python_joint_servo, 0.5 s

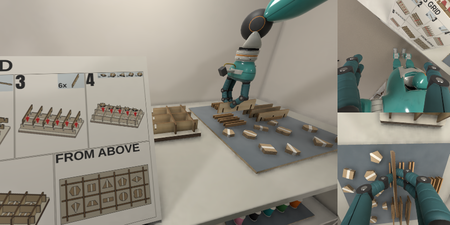R joints 83 121 -100 119 94 -54 44, 293 -525 108, 8 -4 -100, 87 -48 9, 0, tips 0 -8 145, 12 9 146, -12 9 146. L joints 119 65 -52 107 -54 116 -8, 338 154 454, 0 0 -100, 0 -100 0, 126, tips 0 75 145, 12 -74 147, -12 -74 147. Torso joints 464. Base. Head -46 25. Camera 171 -66 264, 63 -65 -42, -72 -70 0
right.servo_j([1.454, 2.107, -1.740, 2.082, 1.637, -0.950, 0.765])
right.gripper.move(0.000)
right.move_thumb(0.000, -0.008, 0.145)
right.move_index(0.012, 0.009, 0.146)
right.move_middle(-0.012, 0.009, 0.146)
left.servo_j([2.082, 1.135, -0.903, 1.870, -0.935, 2.017, -0.139])
left.gripper.move(0.126)
left.move_thumb(0.000, 0.075, 0.145)
left.move_index(0.012, -0.074, 0.147)
left.move_middle(-0.012, -0.074, 0.147)
torso.move(0.464)
base.move(0.000, 0.000, 0.000)
head.move(-0.798, 0.438)

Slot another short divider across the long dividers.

right.servo_j([1.483, 1.987, -1.658, 2.106, 1.625, -1.018, 0.591])
right.move_thumb(0.000, 0.015, 0.132)
right.move_index(0.012, -0.010, 0.138)
right.move_middle(-0.012, -0.009, 0.137)
left.servo_j([2.082, 1.136, -0.902, 1.870, -0.935, 2.017, -0.138])
head.move(-0.797, 0.437)
